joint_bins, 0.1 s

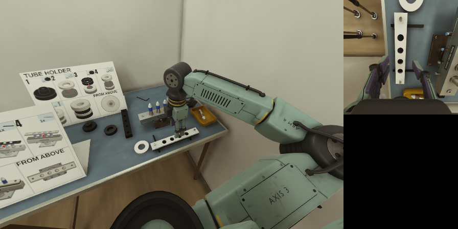R joints 89 104 -69 126 114 -97 -57, 555 -135 96, 1 0 -100, 99 14 1, 58. Torso joints 619. Base. Head -16 43. Camera 235 -23 494, 70 -20 -68, -28 -96 0

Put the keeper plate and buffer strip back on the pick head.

128 127 126 129 127 129 129 123 128 128 128 128 128 128
